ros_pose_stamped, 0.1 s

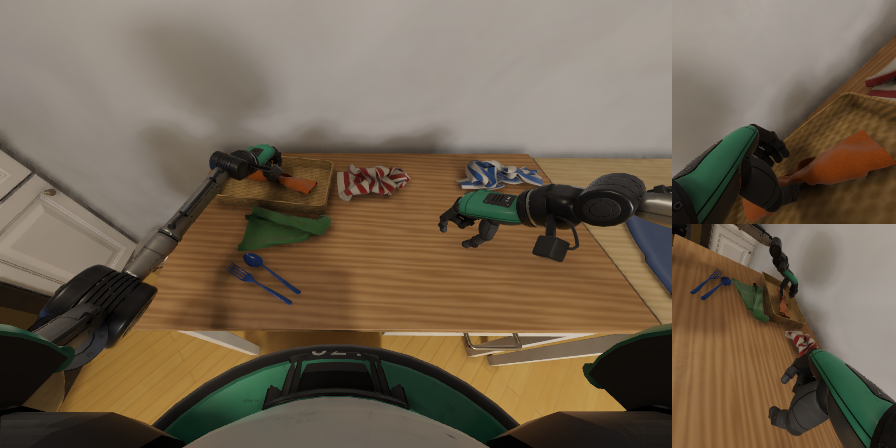R 352 -256 973, 3 2 -100, 71 71 3, 22, tips 15 21 124, 15 73 126, 6 43 74, -10 40 66, -21 39 59. L 660 197 882, 32 -6 -94, -92 21 -33, 38, tips 15 -21 124, 21 -73 125, 4 -73 126, -12 -73 122, -27 -75 110. Base. Head 0 52. Camera 95 0 1376, 58 0 -82, 0 -100 0
right_pose: {position: {x: 0.3522, y: -0.2558, z: 0.9726}, orientation: {x: 0.383, y: 0.924, z: 0.016, w: 0.007}}
right_gripper: {position: 0.0225}
right_thumb: {thumb_x: 0.0150, thumb_y: 0.0206, thumb_z: 0.1244}
right_index: {index_x: 0.0152, index_y: 0.0727, index_z: 0.1255}
right_middle: {middle_x: 0.0063, middle_y: 0.0435, middle_z: 0.0742}
right_ring: {ring_x: -0.0097, ring_y: 0.0402, ring_z: 0.0663}
right_little: {little_x: -0.0215, little_y: 0.0393, little_z: 0.0595}
left_pose: {position: {x: 0.6598, y: 0.1974, z: 0.8823}, orientation: {x: -0.617, y: 0.769, z: -0.127, w: 0.107}}
left_gripper: {position: 0.0376}
left_thumb: {thumb_x: 0.0152, thumb_y: -0.0206, thumb_z: 0.1242}
left_index: {index_x: 0.0210, index_y: -0.0731, index_z: 0.1248}
left_middle: {middle_x: 0.0041, middle_y: -0.0732, middle_z: 0.1255}
left_ring: {ring_x: -0.0123, ring_y: -0.0733, ring_z: 0.1219}
left_little: {little_x: -0.0271, little_y: -0.0750, little_z: 0.1096}
base: {forward: 0.0000, left: 0.0000, turn_left: 0.000}
head: {pan: -0.001, tilt: 0.906}

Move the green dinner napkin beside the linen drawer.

right_pose: {position: {x: 0.3521, y: -0.2557, z: 0.9727}, orientation: {x: 0.383, y: 0.924, z: 0.016, w: 0.007}}
right_gripper: {position: 0.0228}
right_thumb: {thumb_x: 0.0153, thumb_y: 0.0201, thumb_z: 0.1248}
right_index: {index_x: 0.0152, index_y: 0.0724, index_z: 0.1257}
right_middle: {middle_x: 0.0062, middle_y: 0.0434, middle_z: 0.0739}
right_little: {little_x: -0.0216, little_y: 0.0393, little_z: 0.0595}
left_pose: {position: {x: 0.6511, y: 0.2021, z: 0.9009}, orientation: {x: -0.609, y: 0.779, z: -0.116, w: 0.093}}
left_gripper: {position: 0.0379}
left_thumb: {thumb_x: 0.0149, thumb_y: -0.0199, thumb_z: 0.1250}
left_index: {index_x: 0.0210, index_y: -0.0739, index_z: 0.1255}
left_middle: {middle_x: 0.0041, middle_y: -0.0733, middle_z: 0.1255}
left_ring: {ring_x: -0.0123, ring_y: -0.0734, ring_z: 0.1219}
left_little: {little_x: -0.0275, little_y: -0.0748, little_z: 0.1096}
base: {forward: 0.0000, left: 0.0001, turn_left: 0.000}
head: {pan: 0.000, tilt: 0.905}
